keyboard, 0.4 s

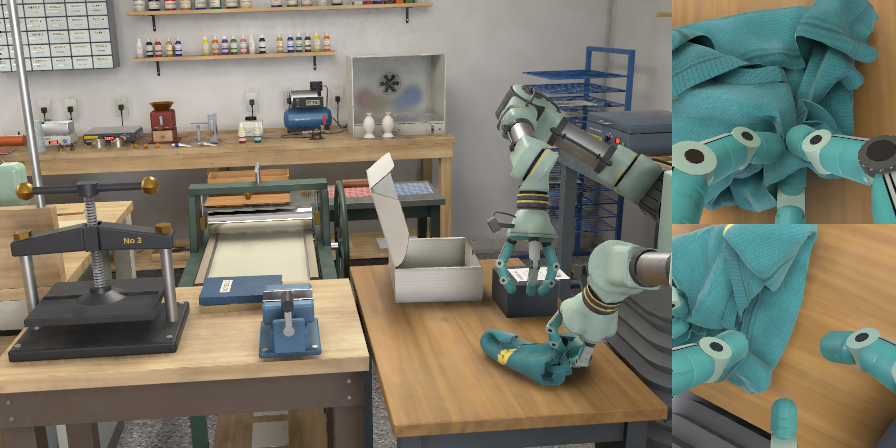R 354 507 1318, -9 94 -31, 9 32 94, 50, tips 0 -33 147, 28 17 147, -29 16 147. L 391 578 1187, -14 84 53, 88 -14 46, 3, tips 0 10 145, 4 -6 142, -12 -1 143. Base. Camera 622, -1 27 96, 100 3 0

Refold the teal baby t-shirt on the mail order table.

R> a23 r13 s8 k1 e13 l6 L> z11
